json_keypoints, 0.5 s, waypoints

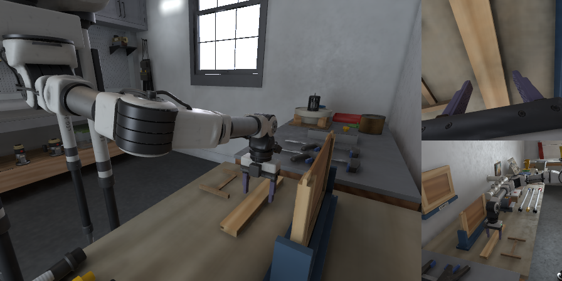R 659 359 829, 0 0 -100, 100 -2 0, 75. Base. Camera 877 -206 1188, -55 78 -30, 81 58 0
{"arm": {"points": [658.9, 359.0, 949.0, 611.6, 360.2, 828.8, 706.7, 358.5, 829.1]}, "base": [0.0, 0.0, 0.000]}

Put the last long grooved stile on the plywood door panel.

{"arm": {"points": [659.1, 359.6, 946.6, 629.8, 360.4, 826.5, 689.3, 359.3, 826.7]}, "base": [-0.1, 0.0, 0.000]}
